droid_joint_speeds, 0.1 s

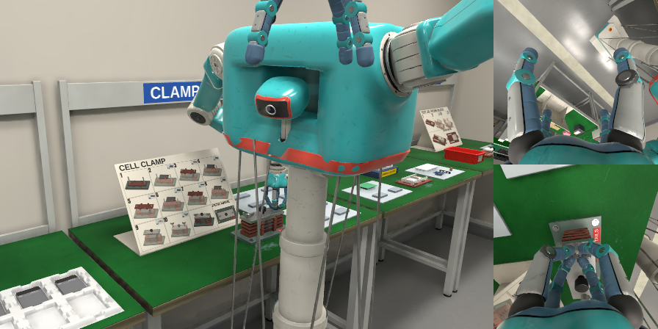R joints -17 59 -123 106 132 67 -85, -258 -353 89, 0 0 -100, 81 59 0, 10, tips 0 -11 122, 14 0 123, 0 12 123, -10 0 123. L joints 87 73 -51 96 -73 115 -42, 427 335 616, 0 0 -100, 0 -100 0, 126, tips 0 73 123, 73 0 123, 0 -73 123, -73 0 123. Torso joints 682. Base. Camera 778 636 614, -65 -72 -25, -75 67 2

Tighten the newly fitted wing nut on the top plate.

[-0.12, 0.07, 0.19, 0.01, -0.03, -0.10, 0.62, 1.00, 0.000, 0.000, 0.000, 0.000, 0.000, 0.000, 0.000, 0.000, 0.000, 0.000, 0.000, 0.000, 0.00, 0.00, 0.00, 0.00, 0.00, 0.00, 0.00, 0.00, 0.000, 0.000, 0.000, 0.000, 0.000, 0.000, 0.000, 0.000, 0.000, 0.000, 0.000, 0.000, 0.000, 0.000, 0.000, 0.00]
